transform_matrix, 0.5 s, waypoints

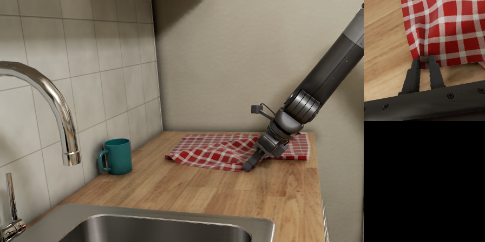R 613 175 17, 63 -15 -76, -22 -97 0, 18. Camera 463 1170 369, 32 -92 -21, -95 -31 -7
matrix: 0.744 -0.224 0.630 0.613 -0.168 -0.975 -0.148 0.175 0.647 0.004 -0.763 0.017; gripper: 0.018

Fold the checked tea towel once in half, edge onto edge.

matrix: 0.746 -0.224 0.627 0.613 -0.175 -0.974 -0.141 0.175 0.643 -0.005 -0.766 0.015; gripper: 0.009
